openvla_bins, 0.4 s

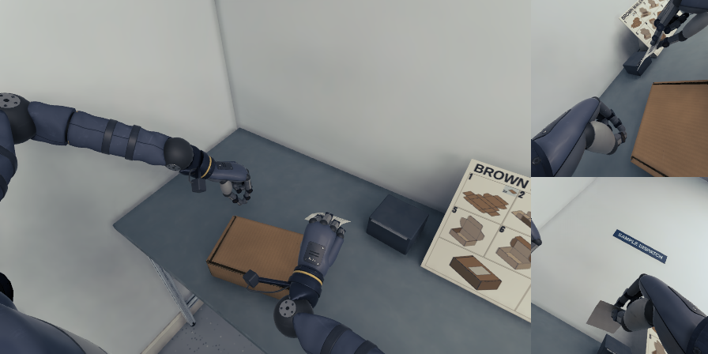R 128 101 744, 37 -25 90, 19 -92 -33, 0, tips 15 39 124, 17 52 126, 6 44 71, -10 40 62, -21 40 57. L -62 62 871, 17 74 66, -91 37 -18, 0, tips 15 -42 123, 17 -53 124, 6 -43 71, -10 -40 62, -21 -40 56. Base. Camera 1655, -9 -71 -69

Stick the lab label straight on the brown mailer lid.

53 135 139 135 118 111 1 128 128 128 128 128 128 128 128 128 128 128 128 128 128 128 128 128 128 128 128 128 1 128 128 128 128 128 128 128 128 128 128 128 129 128 128 129 128 128 128
